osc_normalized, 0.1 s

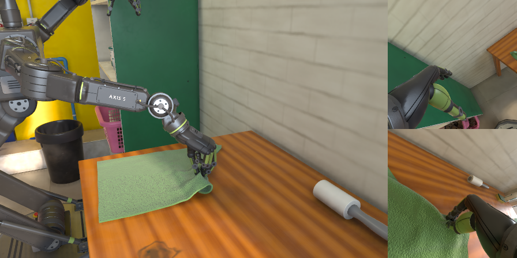R 494 -655 45, 0 0 -100, 89 -46 0, 2, tips 14 34 126, 23 48 125, 7 52 127, -10 41 59, -21 40 54. L 425 -41 461, 0 0 -100, -100 0 0, 96, tips 15 12 123, 21 -106 124, 4 -106 125, -13 -107 122, -28 -104 102. Camera 192 -1369 469, 34 87 -36, 93 -37 -2

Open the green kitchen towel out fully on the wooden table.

[-0.002, 0.025, 0.102, -0.029, -0.074, 0.000, 1.00, 0.000, 0.000, 0.000, 0.000, 0.000, 0.000, 0.000, 0.000, 0.000, 0.001, 0.004, -0.009, 0.000, 0.000, 0.000, 0.000, 0.000, 0.000, 0.000, 0.000, 0.000, -1.00, 0.000, 0.000, 0.000, 0.000, 0.000, 0.000, 0.000, 0.000, 0.000, 0.000, 0.000, 0.000, 0.000, 0.000, 0.000]
